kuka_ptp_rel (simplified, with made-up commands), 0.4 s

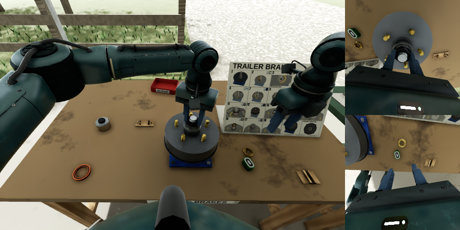R joints 105 68 -100 114 97 -91 31, 403 -307 1012, 0 0 -100, 26 -97 0, 48. L joints 94 1 -95 74 95 -86 -132, 464 -67 975, 0 0 -100, 42 91 0, 35. Torso joints 405. Base. Head 0 44. Camera 111 0 1337, 72 0 -70, 0 -100 0

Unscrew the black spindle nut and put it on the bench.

R: PTP_REL {A1 -0.07, A2 0.02, A3 -0.05, A4 0.05, A5 -0.08, A6 0.10, A7 0.03}
L: PTP_REL {A1 0.76, A2 -0.01, A3 -0.97, A4 0.06, A5 1.03, A6 0.78, A7 34.06}
L: GRIP(25.2)
SET_torso({t1 0.8})
